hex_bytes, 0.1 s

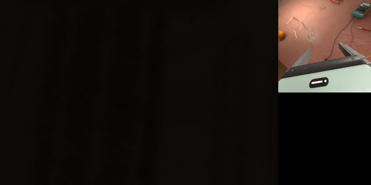R -370 1377 574, -39 78 49, 79 0 62, 110. Base. Camera 2251, 0 100 6, 100 0 0

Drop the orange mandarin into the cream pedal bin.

8008008008008008000007A193D861
